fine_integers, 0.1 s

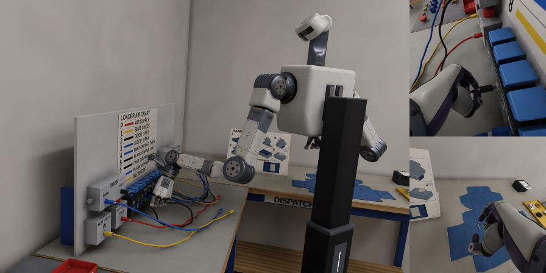R 384 -459 227, 36 4 -93, 10 -99 0, 19, tips 17 23 106, 17 70 107, 6 44 75, -10 40 66, -21 39 59. L 371 556 43, 37 19 -91, 80 -56 21, 0, tips 17 -41 105, 20 -50 108, 7 -45 62, -10 -43 55, -22 -42 50. Base. Camera -836 1130 574, 81 -56 -16, -55 -83 7
38423,-45923,22656,-30660,-1566,-5734,1880,1708,2330,10584,1732,7039,10737,637,4382,7453,-980,4047,6610,-2137,3880,5915,37131,55590,4275,26876,14684,6697,0,1680,-4146,10537,1951,-5005,10755,669,-4507,6210,-1049,-4339,5532,-2204,-4239,5042,0,0,0

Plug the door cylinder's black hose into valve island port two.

38460,-45878,22659,-30666,-1568,-5728,1896,1703,2327,10584,1734,7035,10742,639,4383,7381,-983,4051,6626,-2114,3881,5915,37743,56282,4476,26879,14669,6721,0,2077,-5931,9337,2335,-3303,9455,667,-4512,6259,-1074,-4314,5522,-2142,-4183,5088,-2,3,-1
